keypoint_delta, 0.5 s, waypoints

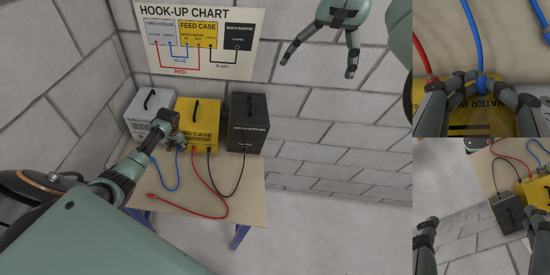R 267 232 425, 0 100 -1, -88 0 47, 126, tips 0 -75 146, 12 74 147, -12 74 147. L -138 724 543, 3 99 14, -98 0 22, 10, tips 0 14 144, 12 -13 146, -12 -12 146. Base. Camera 1603, 0 77 64, 100 0 0

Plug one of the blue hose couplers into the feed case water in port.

R500499499500501500500500500 L500500499493499500507499497t500505500i500496500m500496500 B500500500
